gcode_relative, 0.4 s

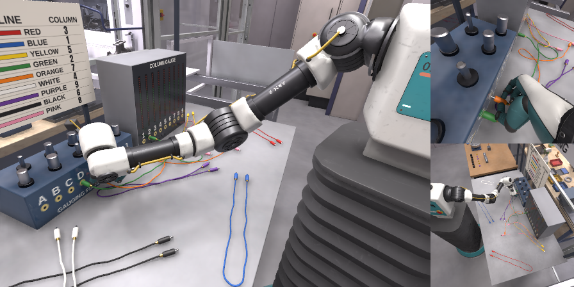R 397 -640 34, 34 -29 -89, -91 -33 -24, 1, tips 18 34 106, 19 57 108, 6 45 63, -10 43 56, -22 42 51. Base. Camera 619 -22 515, -67 -56 -48, -67 74 8

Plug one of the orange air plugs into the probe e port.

G91 G1 X0.5 Y-2.7 Z4.4 A0.0 B0.0 C0.0 S0.0
M100 (thumb) 0.1 1.0 0.0
